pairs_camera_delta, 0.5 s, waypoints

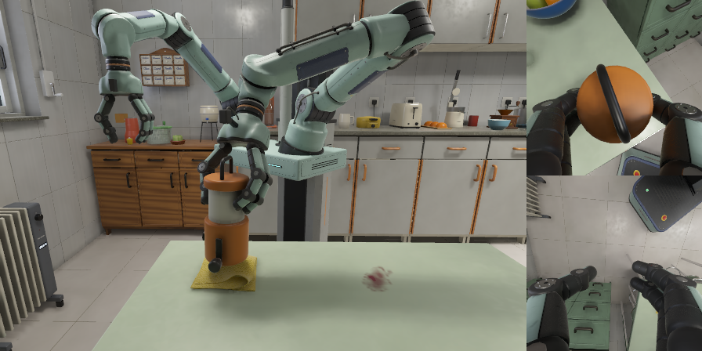R -394 -115 816, 1 97 25, 100 -1 -1, 58, tips 0 -41 176, 15 39 178, -15 40 178. L -72 45 559, -23 94 -24, -89 -11 43, 62, tips 0 45 176, 15 -37 177, -15 -41 178. Camera 345, 0 -97 -25

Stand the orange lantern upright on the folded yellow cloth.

R: position x=+0 y=+0 z=+0 rotation rx=+0.2 ry=+0.6 rz=+0.2 grip=-1 thumb thumb_x=+0 thumb_y=+0 thumb_z=+0 index index_x=+0 index_y=+0 index_z=+0 middle middle_x=+0 middle_y=-1 middle_z=+0 | L: position x=+0 y=+6 z=+1 rotation rx=-0.1 ry=-0.4 rz=+0.1 grip=-15 thumb thumb_x=+0 thumb_y=-28 thumb_z=-7 index index_x=+0 index_y=+19 index_z=-5 middle middle_x=+0 middle_y=+22 middle_z=-5
